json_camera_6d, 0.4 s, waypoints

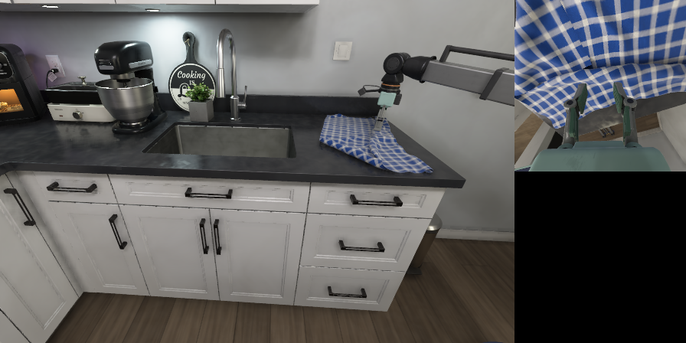R 486 -186 961, -3 86 51, 46 -44 77, 44. Base. Camera 1314, 1 -87 -50
{"arm": {"position": [0.486, -0.186, 0.961], "rotation": [-0.889, -0.260, 0.377, 0.457, -0.443, 0.772], "gripper": 0.044}, "base": [0.000, 0.000, 0.000]}

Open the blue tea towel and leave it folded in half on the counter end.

{"arm": {"position": [0.442, -0.158, 0.937], "rotation": [-0.999, -0.050, 0.001, 0.025, -0.496, 0.868], "gripper": 0.044}, "base": [0.000, 0.000, 0.000]}
